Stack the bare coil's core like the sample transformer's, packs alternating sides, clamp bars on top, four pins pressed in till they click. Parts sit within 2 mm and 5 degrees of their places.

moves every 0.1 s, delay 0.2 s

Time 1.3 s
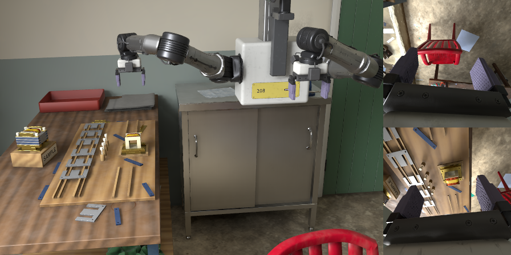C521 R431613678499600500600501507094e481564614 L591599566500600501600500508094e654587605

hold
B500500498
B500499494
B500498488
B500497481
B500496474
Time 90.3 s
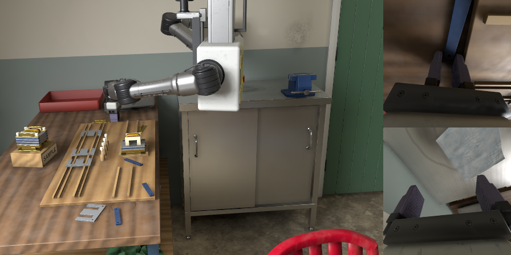C521 R540613853500600501485501401094e466564818 L394681751500600500492500400020e426621677

hold
L499500499500500500480
hold
L500500500
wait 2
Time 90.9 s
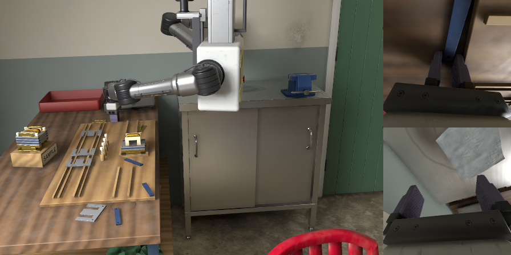C521 R540613853500600501485501401094e466564818 L394681751500600500492500400016e426621677

hold
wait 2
L500493501
L500485500
L501479492
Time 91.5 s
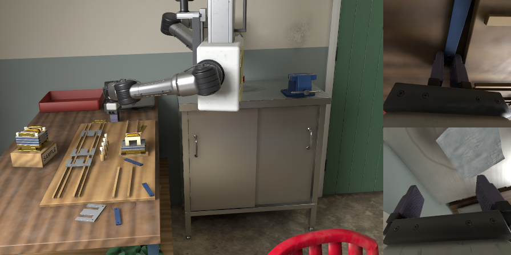C521 R540613853500600501485501401094e466564818 L394681751500600500492500400015e426621677

L502477480500499499500
L504474467500498499500
L505474457e483486449
L506475451500498500500e485485444
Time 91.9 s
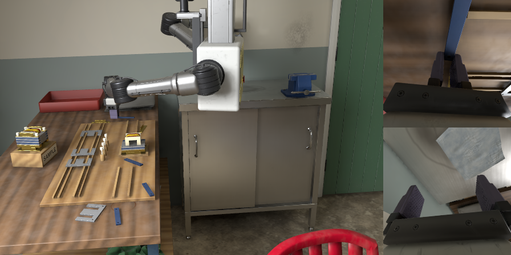C521 R540613853500600501485501401094e466564818 L395671744500600500494500400015e422616667

L506476448499498500500e489485443
L507477447499498499500e493488444
L508478447500498499500e496488445
L508480446500497499500
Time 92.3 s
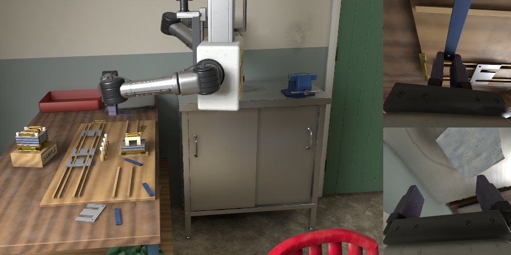C521 R540613853500600501485501401094e466564818 L398662726499600500496500400015e418611650

L508482445
L508484445499498499500
L507485444499498499500
L507485445500497499500
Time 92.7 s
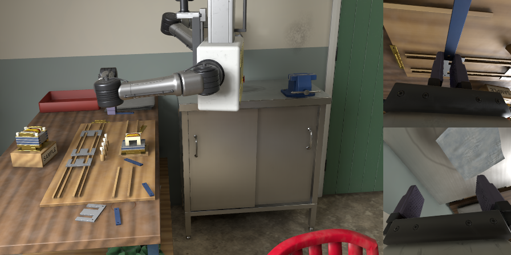C521 R540613853500600501485501401094e466564818 L402653701500600500499500400015e419606621

L507486445e517489447
L507489444499498500500
L507491442499498500500
L510492442500497499500
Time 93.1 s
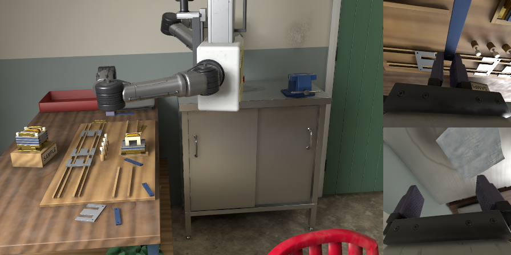C521 R540613853500600501485501401094e466564818 L405648679500600500502500400015e426603600

L511494443500497499500
L512498444
L513503446499498500500
L513509452500498500500
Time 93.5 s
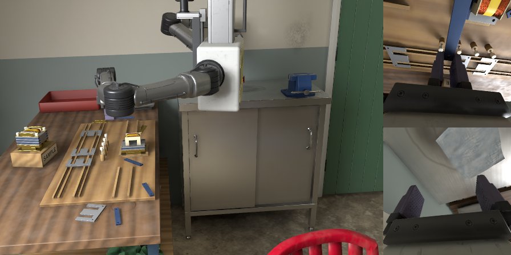C521 R540613853500600501485501401094e466564818 L409645658500600500506500400015e436602584

L512515459500498500500e534500468
L512523470500498500500e527502477
L513529481e519508486
L512533492e511512492
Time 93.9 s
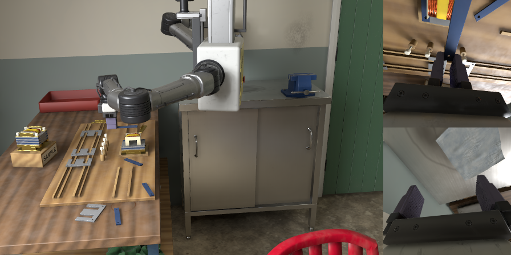C521 R540613853500600501485501401094e466564818 L415650640500600500508500400015e451603568

L510532500
L507527504
L504519505
L502509503
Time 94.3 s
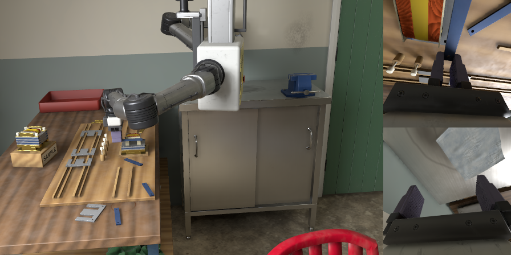C521 R540613853500600501485501401094e466564818 L420663637500600500509500400015e456607564

hold
L500500500
hold
hold
L500502501
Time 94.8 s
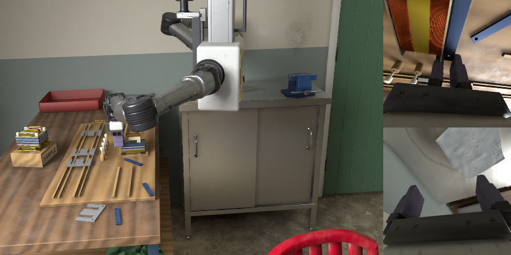C521 R540613853500600501485501401094e466564818 L420667638500600500509500400015e456609565

L501503501
L501505501
L501504501
L500503500
L500501500
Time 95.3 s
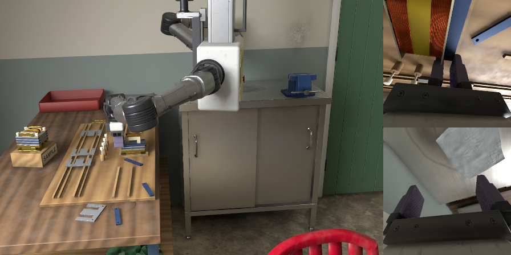C521 R540613853500600501485501401094e466564818 L421668638500600500509500400015e455609565

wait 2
L500500500500500500540
L500499500500500500540
L500498500500500500540
L499496500500500500540
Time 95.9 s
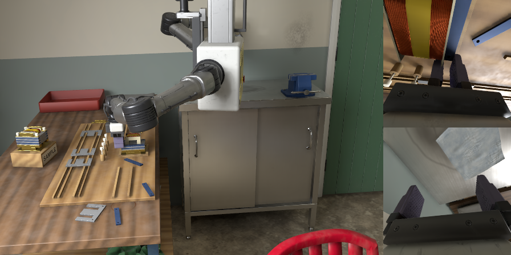C521 R540613853500600501485501401094e466564818 L421669638500600500509500400015e455610565

L498493500500500500540
L495489502500500500540
L489487508500500500539
L481486515
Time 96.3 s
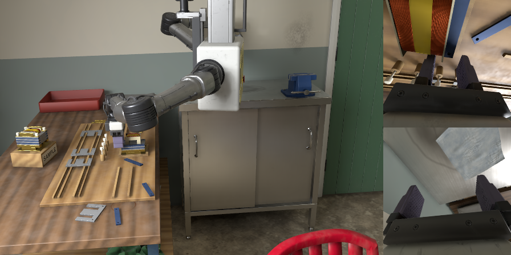C521 R540613853500600501485501401094e466564818 L420667638500600500509500400043e455609565

L473487525
L468490533
L465494538e464498538
L464498540
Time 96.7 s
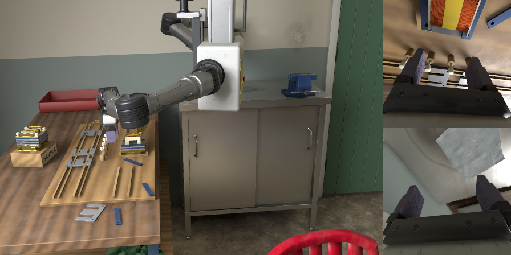C521 R540613853500600501485501401094e466564818 L410661648501600500509500400078e445608574

L463501540
L463502539
L463504539
L463504540
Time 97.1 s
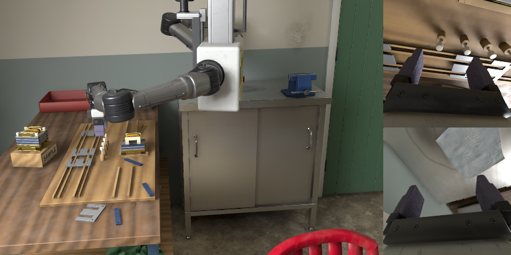C521 R540613853500600501485501401094e466564818 L394661664501600500509500400078e431609591

L463506540
L463507540e482502550
L463509538e485502551
L464509536e487502553
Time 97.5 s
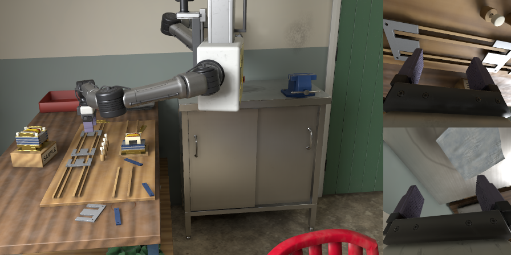C521 R540613853500600501485501401094e466564818 L380662678501600500509500400078e424610605

L468511532
L473510528500499501500
L481510520
L488508513
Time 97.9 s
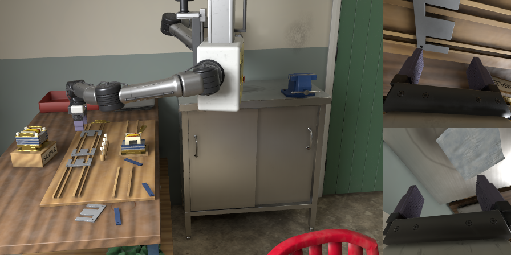C521 R540613853500600501485501401094e466564818 L365666693501600500510500400078e418612631

L494505505
hold
hold
hold
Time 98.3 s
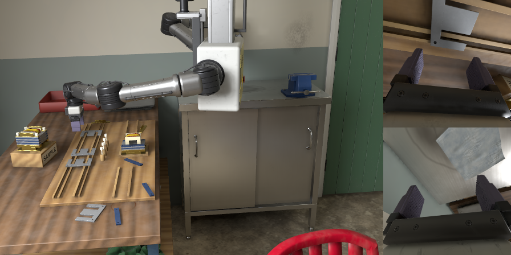C521 R540613853500600501485501401094e466564818 L362668697501600500510500401078e417613637

L501505500
L501510500
L501515500
L501516501
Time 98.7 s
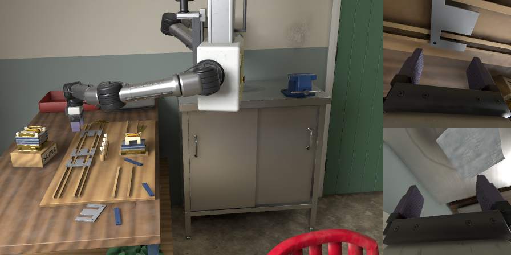C521 R540613853500600501485501401094e466564818 L362670697500600500510500401078e417613637

L501514501
L501510500
L500506500
hold
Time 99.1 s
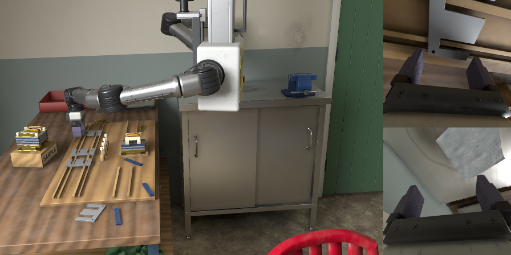C521 R540613853500600501485501401094e466564818 L362675697500600500510500401078e418617638

hold
L500500500
L500500500500501500460
L500500500500500500460
L500500500500500500460
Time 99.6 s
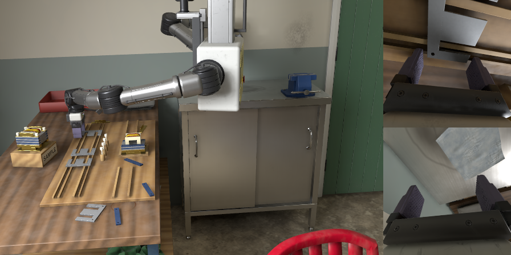C521 R540613853500600501485501401094e466564818 L362676697500600500510500400078e418618638

hold
L500500500500500500460
L500500500500500500460
L500500500500500500490
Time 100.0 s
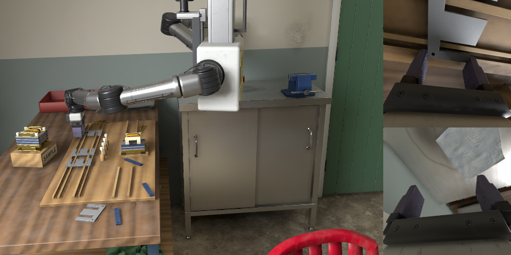C521 R540613853500600501485501401094e466564818 L362676697500600500510500400064e418618638

L500500500500500500490
L500500500500500500490
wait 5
L501493499
L502485498
L508477494
L516475488e499485473
L529476482e502486460
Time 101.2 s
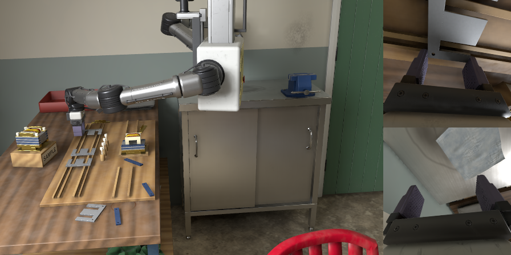C521 R540613853500600501485501401094e466564818 L363673696500600500510500400063e418615635

L538480477e505489454
L544484473e508492452
L545487471e511495453
L545491471e513497456
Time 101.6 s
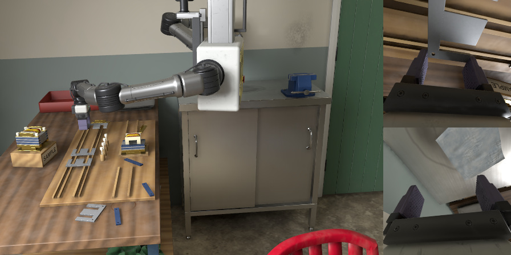C521 R540613853500600501485501401094e466564818 L376664689499600500510500400063e420610617

L546495471e515496457
L547497470
L547499470
L545502471
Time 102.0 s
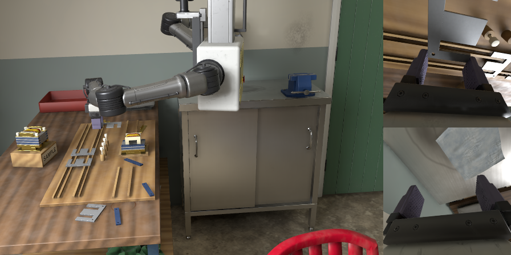C521 R540613853500600501485501401094e466564818 L392661679499600500509500400063e424609604

L541506474500501499500
L532509478
L522512483
L513513489
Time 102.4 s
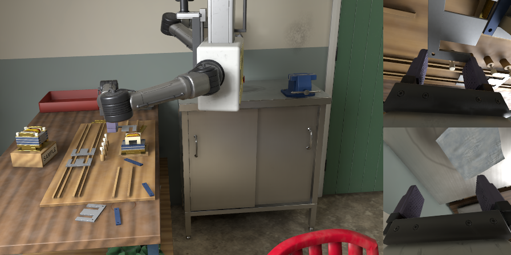C521 R540613853500600501485501401094e466564818 L412662667499600500509500400063e434610586

L507513493
L503508496500500499500
hold
hold
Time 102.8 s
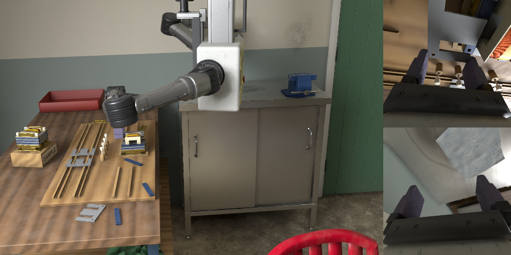C521 R540613853500600501485501401094e466564818 L417666662500600500509500400063e437612583

hold
L501500500
L502501498
L503502496
L502502496
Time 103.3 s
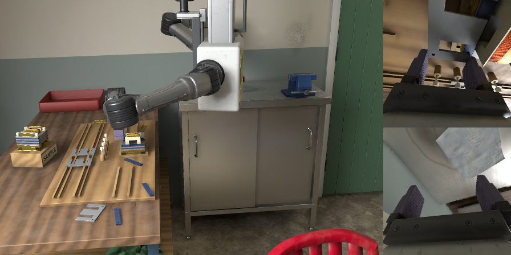C521 R540613853500600501485501401094e466564818 L417667662500600500509500400063e437613583

L501502496
L501501496
L501500495
L501499495
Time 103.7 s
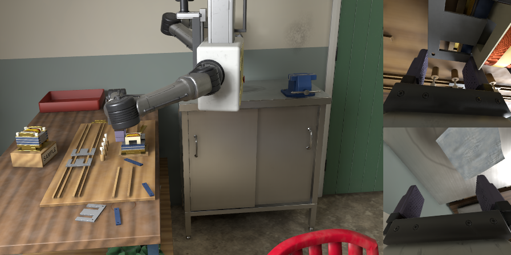C521 R540613853500600501485501401094e466564818 L418668660500600500509500400063e439613581

L500499495
L500500495
L500500495
L501500495
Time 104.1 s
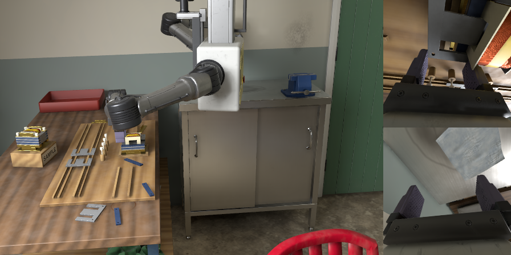C521 R540613853500600501485501401094e466564818 L419668658500600500509500400063e440613579

L501500495
L500500494
L500499494
L500499494e503495496
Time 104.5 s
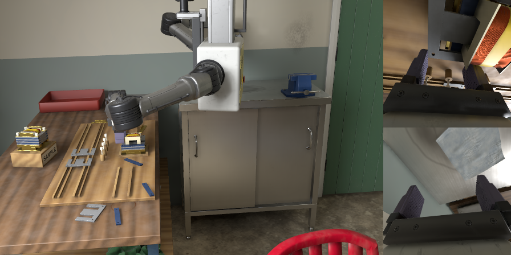C521 R540613853500600501485501401094e466564818 L419669656500600500509500400063e442613578

L501499495
L500499495
L500499494
hold
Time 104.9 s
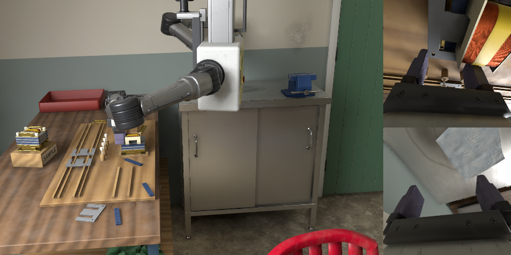C521 R540613853500600501485501401094e466564818 L419668654500600500509500400063e443611576

L500500498
hold
hold
L500500500500500500514
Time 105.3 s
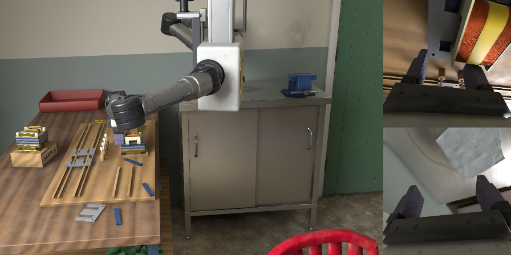C521 R540613853500600501485501401094e466564818 L419669652500600500509500400063e444611575

L500499500500500500506
hold
L500499500
hold
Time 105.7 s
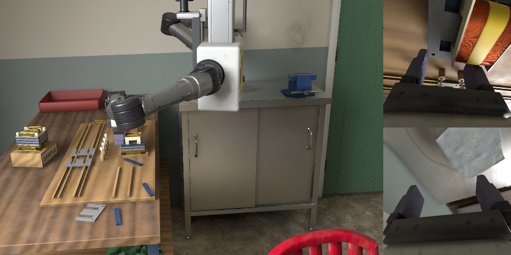C521 R540613853500600501485501401094e466564818 L419668652500600500509500400069e444611575

L500499500
L500497500
L500496500
L500495500
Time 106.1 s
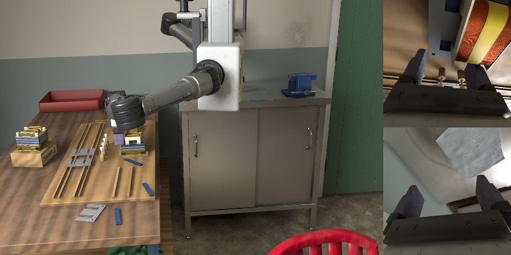C521 R540613853500600501485501401094e466564818 L419668652500600500509500400069e444611575

hold
hold
hold
L501499491500500500525
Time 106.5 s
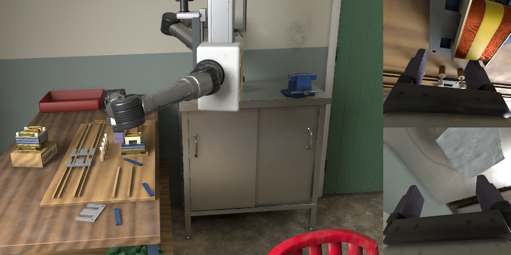C521 R540613853500600501485501401094e466564818 L419666652500600500509500400069e444611575

L503499484
L513499487
L524500496
L530500503498500500500
L529500505496500499500
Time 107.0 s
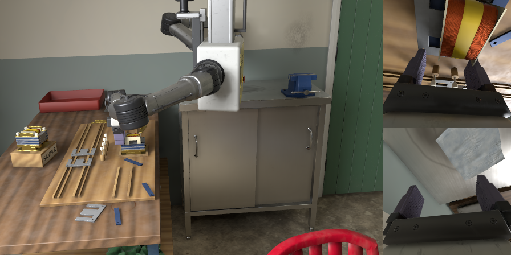C521 R540613852500600501485501401094e466564818 L421666648500600500509500400071e448610571

L521499505493500499500
L511498505492500499500
L504501504493500500500
L501504502496500500500
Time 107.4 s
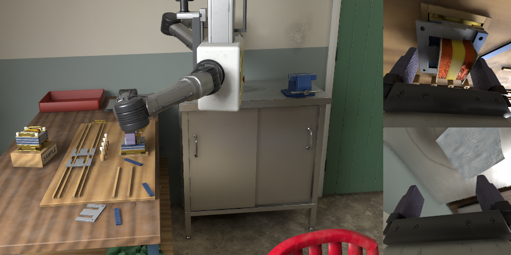C521 R540613853500600501485501401094e466564818 L433666650501600493509493401094e445611574

L501505499498500499500
L500503497
L500502495502500500500
L500502494504500501500
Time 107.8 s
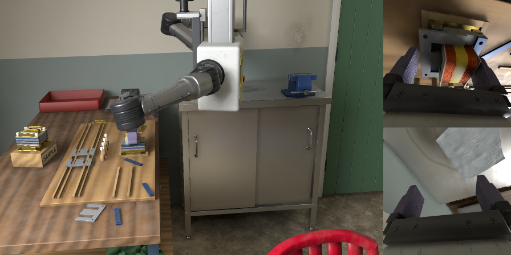C521 R540613853500600501485501401094e466564818 L434667651502599488509488401094e444612576

L500502492506500501500
L500503492507500500500
L500503493506500500500
L501502495505500500500
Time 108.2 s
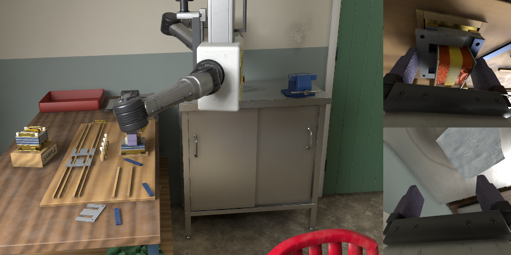C521 R540613853500600501485501401094e466564818 L433668648501600493509493401094e447612572

hold
L500500498
L499500499
L499499500
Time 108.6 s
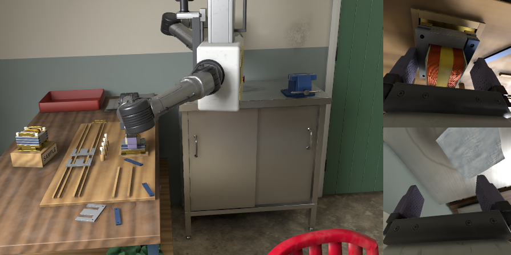C521 R540613853500600501485501401094e466564818 L434669646501600500509500400094e453612567

L500495502
L500489504
L500482505e495491503
L500477504e496487501
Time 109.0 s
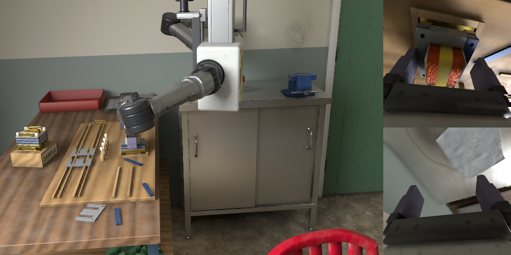C521 R540613853500600501485501401094e466564818 L434667647501600500509500400094e452611568

L500479502
L500484501
L500492500
hold
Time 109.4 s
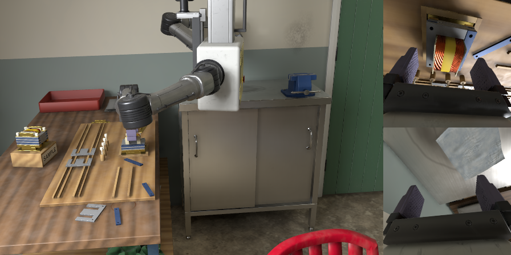C521 R540613853500600501485501401094e466564818 L434660648501600500509500400094e451607568

hold
L500500500
L500499500
L500493500
L499485500
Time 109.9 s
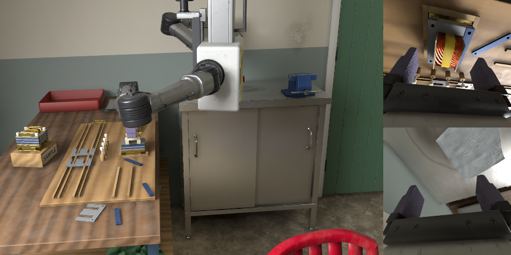C521 R540613853500600501485501401094e466564818 L434658648501600500509500400094e451606568

L499477500
L500473500
L500476500
L499482500
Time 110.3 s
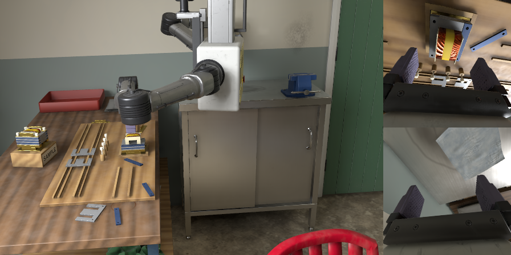C521 R540613853500600501485501401094e466564818 L433649648501600500509500400094e451603568

L499491500
hold
L500500500
hold
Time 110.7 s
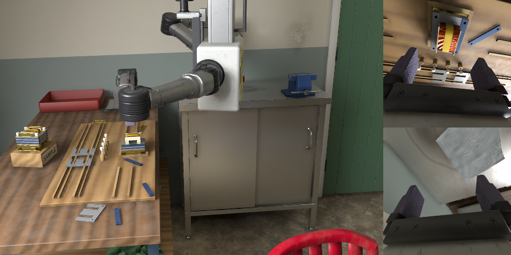C521 R540613853500600501485501401094e466564818 L433644648501600500509500400094e451601568

B500500501
B501500508
B504501521
B507502537
B509502551
B511502562
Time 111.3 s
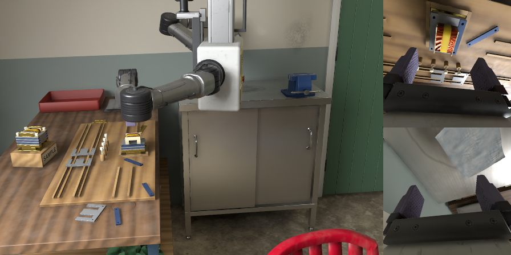C521 R534613853500600501488501401094e459564814 L435645644501600500513500401094e456601564

B513502570
B514501575
B514501577
B514500575
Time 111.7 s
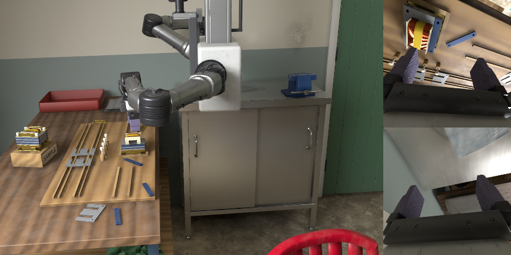C521 R500613851500600501507501400094e432564798 L441645628501600500530500405094e478601552

B513499568
B511499560
B509499549
B506499535
